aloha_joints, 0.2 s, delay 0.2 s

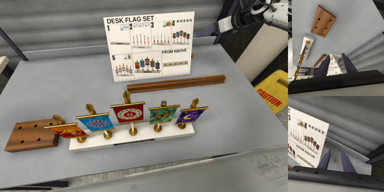R joints 87 50 -101 50 -54 38 -40, 734 -419 176, 68 29 -67, 38 -93 -1, 41. L joints 84 93 -78 97 123 -68 -51, 462 411 263, 42 -53 -74, 78 62 0, 51. Torso joints 354. Base. Head -10 55. Camera 141 -12 552, 56 -10 -82, -17 -99 0
[1.470, 1.618, -1.360, 1.699, 2.146, -1.186, -0.895, 0.40, 1.522, 0.877, -1.755, 0.865, -0.939, 0.659, -0.694, 0.32, 0.354, 0.000, 0.000, 0.000, -0.172, 0.960]

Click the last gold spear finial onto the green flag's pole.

[1.470, 1.618, -1.360, 1.699, 2.148, -1.186, -0.897, 0.40, 1.459, 0.762, -1.705, 0.675, -0.892, 0.672, -0.773, 0.32, 0.354, 0.000, 0.000, 0.000, -0.172, 0.960]
